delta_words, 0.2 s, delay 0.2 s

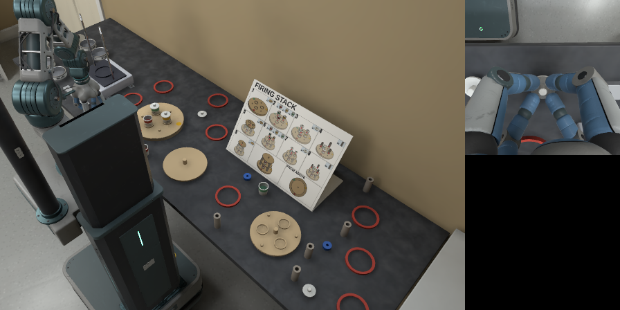R -588 1117 1261, 0 100 0, 0 0 100, 19, tips 0 -18 156, 19 0 156, 0 19 156, -19 0 156. Base. Camera 1907, 0 74 67, 100 0 0

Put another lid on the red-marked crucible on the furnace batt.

R right 42 up 37 near 10 close 15t500507497i488500494m500487494r512500494
